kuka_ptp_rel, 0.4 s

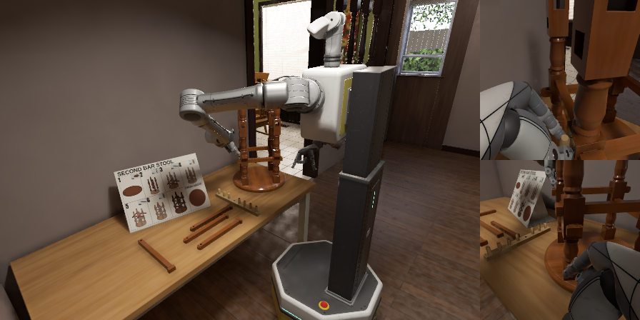R joints -13 71 -60 126 -21 -10 94, 254 -199 740, -20 54 -82, 94 35 0, 73, tips 9 -10 133, 16 110 135, 6 47 80, -11 43 72. L joints 76 49 -108 107 76 -2 44, 552 20 830, -38 -43 -82, -72 69 -4, 0, tips 17 -40 134, 17 -64 135, 7 -48 68, -11 -47 60. Torso joints 729. Base. Camera -406 1141 1411, 60 -70 -39, -77 -63 -4

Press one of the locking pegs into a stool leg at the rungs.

R: PTP_REL {A1 0.04, A2 0.00, A3 -0.01, A4 -0.05, A5 0.04, A6 0.05, A7 0.01}
R: GRIP(72.7)
L: PTP_REL {A1 -2.46, A2 0.64, A3 2.24, A4 -0.11, A5 -1.51, A6 0.75, A7 -1.24}
L: GRIP(0.0)
